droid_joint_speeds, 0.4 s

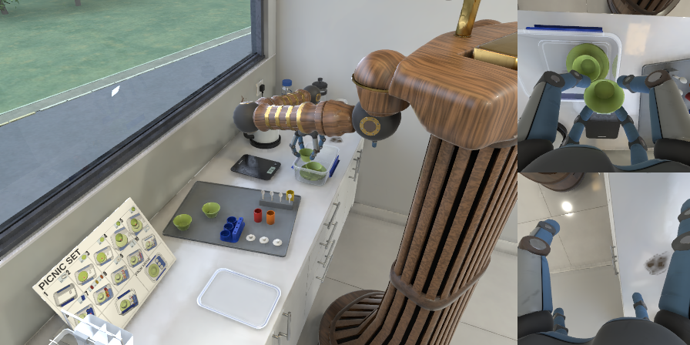R joints 71 73 -105 103 71 -80 61, 607 -425 120, -1 2 -100, 90 -43 -2, 195, tips 0 -110 179, 146 0 158, 0 110 179, -146 0 157. L joints 24 76 -100 102 74 -83 66, 606 -14 166, 0 1 -100, -97 24 0, 71, tips 0 46 178, 46 0 178, 0 -44 178, -45 0 178. Torso joints 503. Base. Camera -478 1032 1102, 67 -47 -57, -59 -81 -2

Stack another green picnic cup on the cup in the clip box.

[0.00, 0.00, 0.00, 0.01, 0.00, 0.00, 0.01, 0.00, 0.000, 0.000, 0.000, 0.000, 0.000, 0.000, 0.000, 0.000, 0.000, 0.000, 0.000, 0.000, -0.26, -0.03, 0.04, -0.20, 0.02, 0.01, 0.00, 0.71, 0.000, 0.000, 0.000, 0.000, 0.000, 0.000, 0.000, 0.000, 0.000, 0.000, 0.000, 0.000, -0.001, 0.000, 0.000, 0.000]
